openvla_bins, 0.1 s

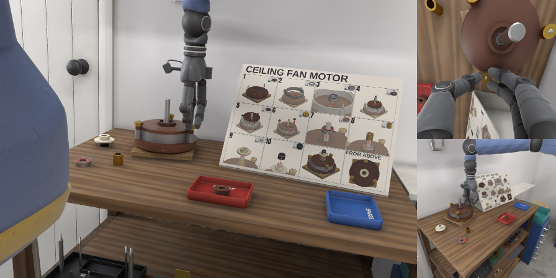R -48 -49 1104, -6 96 26, 23 -24 94, 12, tips 0 -22 177, 15 12 177, -15 13 178. Base. Camera 350, 7 -96 -26

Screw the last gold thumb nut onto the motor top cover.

128 128 128 130 104 121 28 128 127 128 128 130 128 128 129 128 128 128 128
